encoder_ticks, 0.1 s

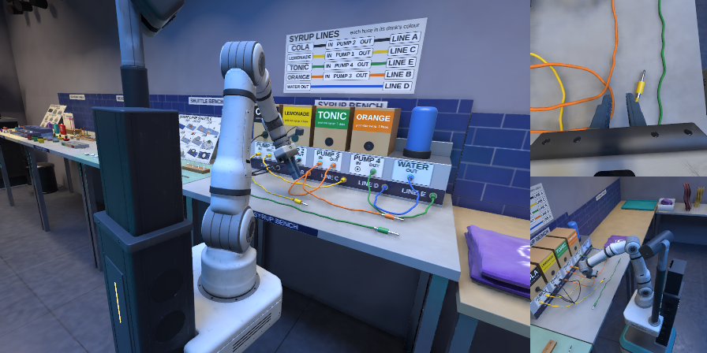R joints -27 7 113 -31 70 117, 468 83 93, 12 -48 -87, -97 -24 0, 23. Torso joints 331. Base. Camera -331 -458 348, 72 64 -27, 67 -74 4
1745,2132,3338,1692,2839,3378,23,331,0,0,2048

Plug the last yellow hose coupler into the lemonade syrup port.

1763,2129,3365,1710,2854,3457,23,331,0,0,2048
